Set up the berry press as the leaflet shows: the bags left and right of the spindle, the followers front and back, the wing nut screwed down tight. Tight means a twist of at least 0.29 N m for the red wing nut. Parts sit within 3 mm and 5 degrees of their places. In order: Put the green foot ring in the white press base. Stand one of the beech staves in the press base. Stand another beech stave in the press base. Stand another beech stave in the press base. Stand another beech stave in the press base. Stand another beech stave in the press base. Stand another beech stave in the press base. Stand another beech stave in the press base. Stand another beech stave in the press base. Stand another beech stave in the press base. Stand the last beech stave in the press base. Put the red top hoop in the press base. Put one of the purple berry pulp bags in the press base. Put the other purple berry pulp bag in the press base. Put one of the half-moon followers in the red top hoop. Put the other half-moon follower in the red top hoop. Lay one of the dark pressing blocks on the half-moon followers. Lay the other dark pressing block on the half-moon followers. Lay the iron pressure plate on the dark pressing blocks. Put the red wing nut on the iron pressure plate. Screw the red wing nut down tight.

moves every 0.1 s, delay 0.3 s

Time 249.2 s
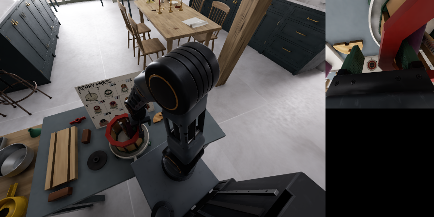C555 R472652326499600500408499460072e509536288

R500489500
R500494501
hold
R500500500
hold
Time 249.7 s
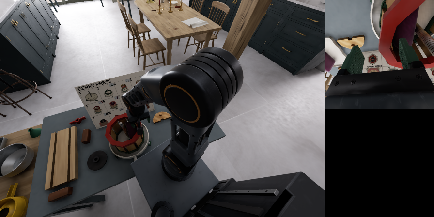C555 R472643326500600500408500460072e515535282

hold
R497503501
R494506502
R492510502
R492513502
R495516502
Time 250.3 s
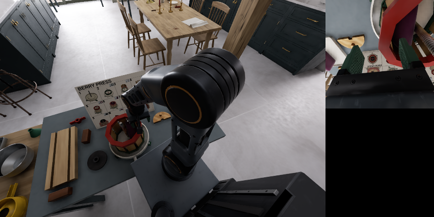C555 R471643326500600500408500460072e515535283

R499516501
R500513500
R500509500
R500506500
R500505500
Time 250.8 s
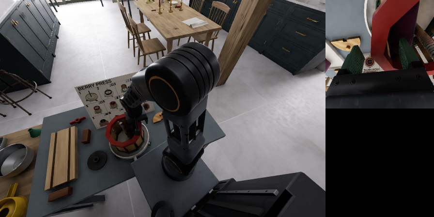C555 R468650327500600500408500460072e508536289

R500504500
R500503500
R501504500
R501505500
hold
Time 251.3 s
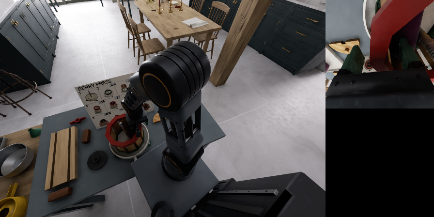C555 R468654327500600500408500460072e506537291

hold
hold
hold
R502505499
R502505498
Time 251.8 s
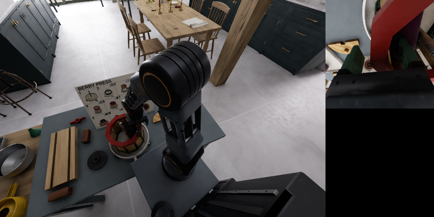C555 R468654327498600499408498460072e506537291

R503504497
hold
R504504497
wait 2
R503504496
hold
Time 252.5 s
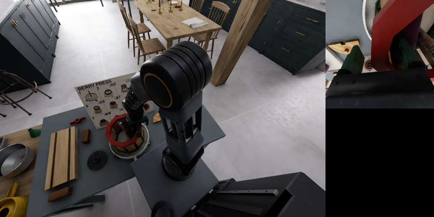C555 R468654327498600500408498461073e507537291

R503504497
hold
hold
hold
hold
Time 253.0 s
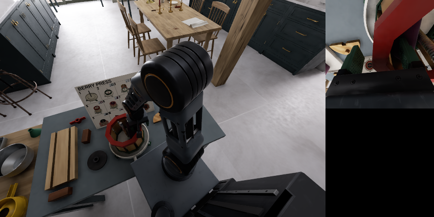C555 R469654326498600500408498461073e507537290

R502503500
R501501500
R501495500
R501489500
R501482500
R500480501
R500482501
R500487500
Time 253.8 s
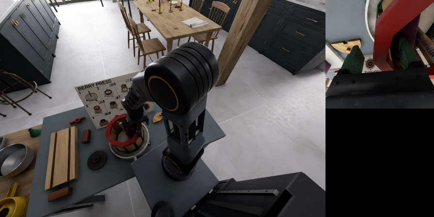C555 R469650326500600500408500460072e509536289

R500492500
R500496500
hold
hold
hold
